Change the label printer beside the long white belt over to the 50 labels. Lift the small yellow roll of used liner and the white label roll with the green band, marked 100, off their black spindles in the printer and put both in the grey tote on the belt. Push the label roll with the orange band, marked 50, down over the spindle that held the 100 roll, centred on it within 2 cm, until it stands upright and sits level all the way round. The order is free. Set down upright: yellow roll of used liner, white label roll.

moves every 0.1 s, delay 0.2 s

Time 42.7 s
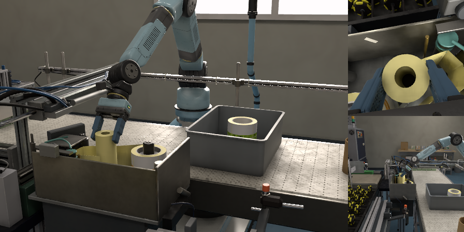C516 R447604545478575438406500534062e506506666

R500458500
R500471501
R500485500
R500493501
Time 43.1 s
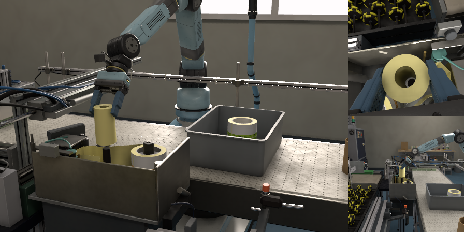C516 R447584545478575438406500534062e512501671

hold
hold
R507497503500499500500
R515497506500498500500
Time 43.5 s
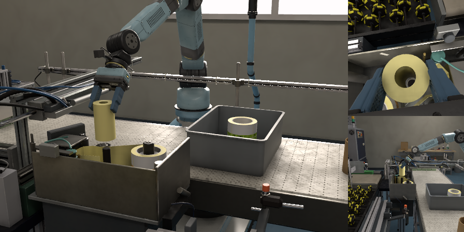C516 R447582545478575438406500534062e513500672

R526497510500496500500
R534498514500494500500
R543497518500492500500
R549497520500491500500
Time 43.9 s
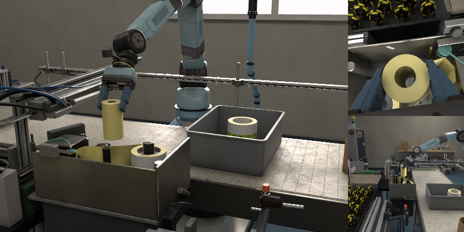C516 R455583548480575437405500530062e515497675

R553497520500491500500
R553498521500491500500
R552498521500491500500
R553497521500491500500
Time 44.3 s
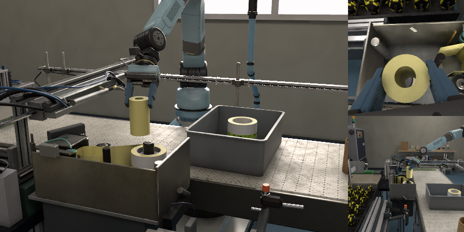C516 R476582557488575435402500518062e519489686

R553497521500491500500
R552497521500491500500
R552498521501490499500
R552498521501490499500
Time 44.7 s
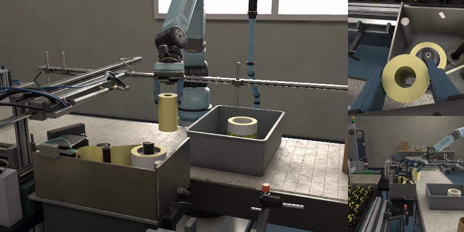C516 R498582567497575434400500504062e522483698

R552498521500491500500
R553497521500491500500
R552498521500491500500
R552499521500490500500
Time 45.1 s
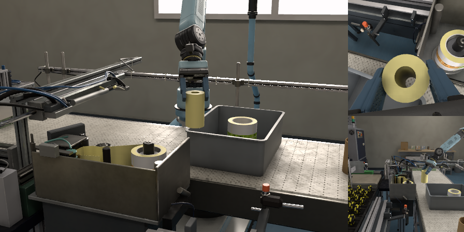C516 R520582576506575434400500490062e525479707

R552504521500488500500
R549510521500487499500
R543522518500491499500
R535530515500496500500
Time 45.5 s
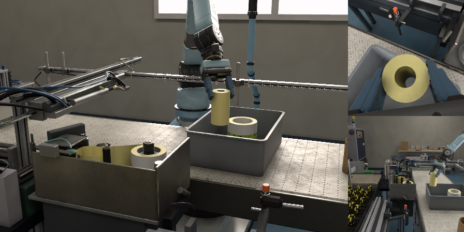C516 R542584586516575436403500475062e527476714

R524534509
R512531505
R506529503
R504532503e468515470
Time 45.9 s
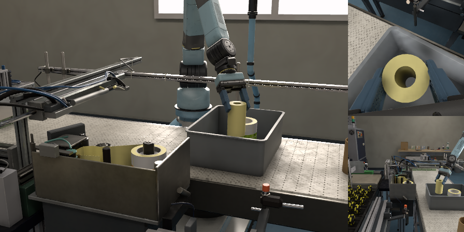C516 R555598591520575437405499469062e523478709

R502538502
R502535501
R500525501
R501515501
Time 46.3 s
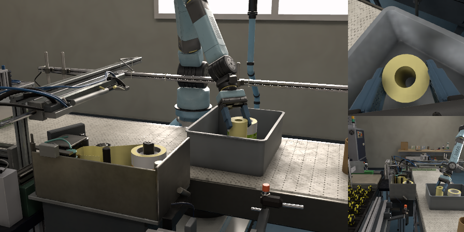C516 R556614592520575437405500469062e510485695

R500511501
R500507501
R500502501500500500522
hold
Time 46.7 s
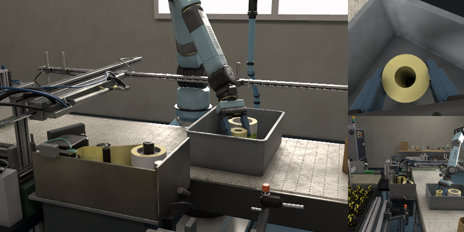C516 R556621592520575437405500469062e504490687

R500498500
hold
hold
hold
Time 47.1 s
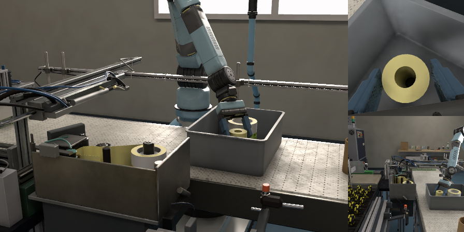C516 R556621592520575437405500469078e503491686

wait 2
R500492502
R500484504
R499474506
R498466508500500500510
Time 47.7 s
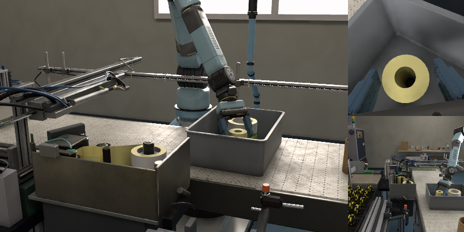C516 R556621592520575437405500469084e504490687

R497458513
R496453517
R494453519
R495457518
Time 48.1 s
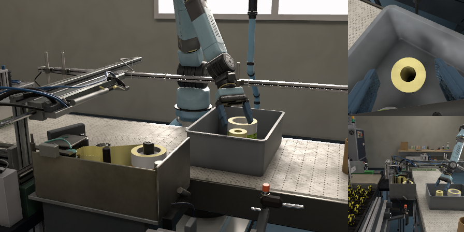C516 R556607596521575437405500469091e511482701

R496467514
R497477510
R497489505
hold
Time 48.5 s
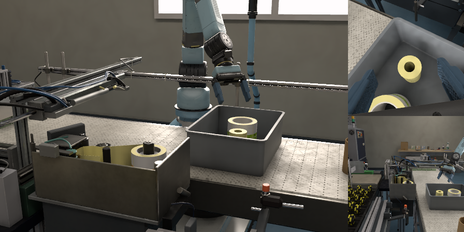C516 R553590603521575437405500469094e523474722

R500499500
hold
hold
hold
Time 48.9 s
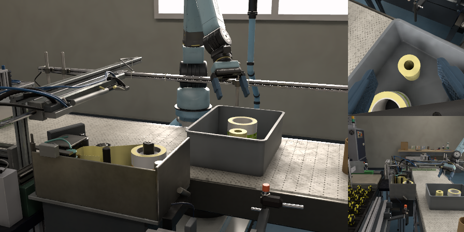C516 R553588604520575437405500469094e524473726

hold
hold
hold
hold
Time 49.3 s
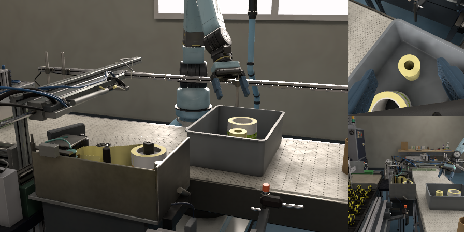C516 R553588604520575437405500469094e524473726

hold
hold
hold
hold
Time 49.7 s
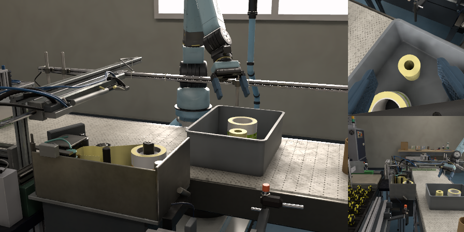C516 R553588604520575437405500469094e524473726

done
